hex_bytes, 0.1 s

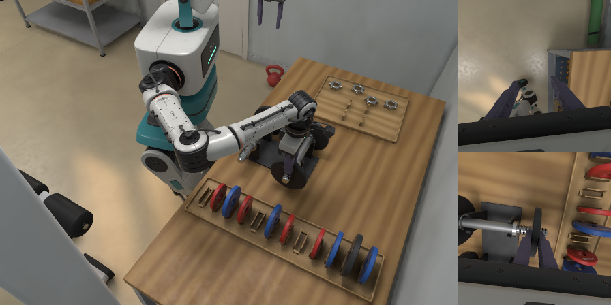R 177 867 680, 0 100 0, -51 0 -86, 15. L 167 830 1474, 0 100 0, 91 0 -41, 75. Base. Camera 988, -1 76 65, 100 1 0

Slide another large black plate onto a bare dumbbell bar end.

8057D9803800800800FFF8008008008008008006AD800800800
